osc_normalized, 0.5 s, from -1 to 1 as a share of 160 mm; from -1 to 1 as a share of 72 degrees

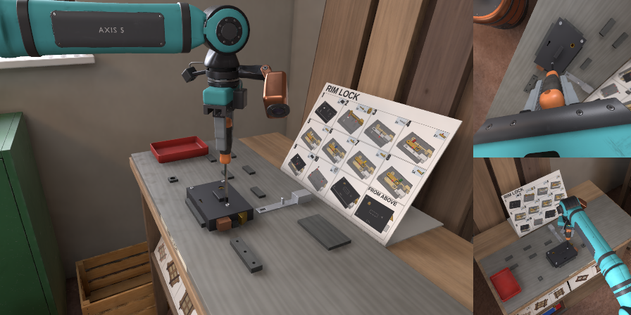R 712 -76 214, 0 1 -100, 65 76 1, 33. Camera 464 -708 478, 37 84 -41, 92 -40 0

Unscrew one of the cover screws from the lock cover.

[0.017, 0.011, 0.002, -0.004, -0.002, -0.721, 0.58]
